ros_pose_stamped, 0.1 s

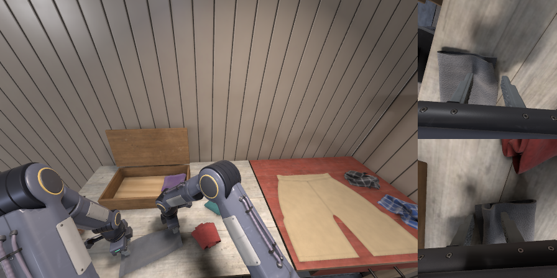R 409 141 46, 0 0 -100, -94 -33 0, 45. L 339 341 45, 0 -1 -100, 94 34 0, 47. Base. Camera 61 -5 796, 83 -6 -56, -8 -100 0
right_pose: {position: {x: 0.4085, y: 0.1409, z: 0.0464}, orientation: {x: 0.816, y: -0.578, z: 0.002, w: 0.000}}
right_gripper: {position: 0.0450}
left_pose: {position: {x: 0.3390, y: 0.3415, z: 0.0453}, orientation: {x: 0.574, y: 0.819, z: -0.002, w: 0.002}}
left_gripper: {position: 0.0466}
base: {forward: 0.0000, left: 0.0000, turn_left: 0.000}

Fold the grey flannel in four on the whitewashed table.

right_pose: {position: {x: 0.4064, y: 0.1409, z: 0.0356}, orientation: {x: 0.817, y: -0.576, z: 0.000, w: -0.001}}
right_gripper: {position: 0.0420}
left_pose: {position: {x: 0.3399, y: 0.3422, z: 0.0364}, orientation: {x: 0.578, y: 0.816, z: 0.001, w: 0.000}}
base: {forward: 0.0000, left: -0.0001, turn_left: 0.000}
